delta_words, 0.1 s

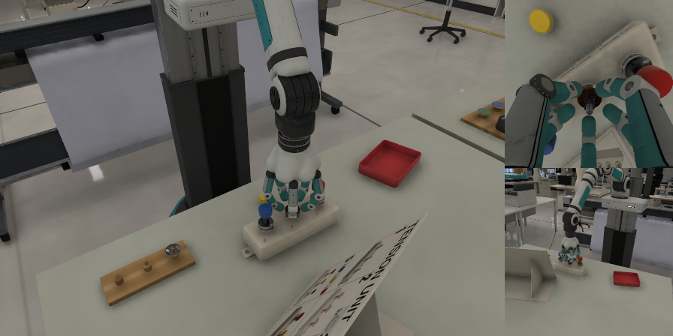R 60 542 574, 0 100 0, 53 0 -85, 36, tips 0 -26 147, 25 -8 146, 15 21 146, -15 21 147, -24 -8 147. Camera 628, -3 61 79, 100 5 0

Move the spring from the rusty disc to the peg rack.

R down 1 tipaway 0 close 2t500502500i499500500m499499500r501498500l502500500
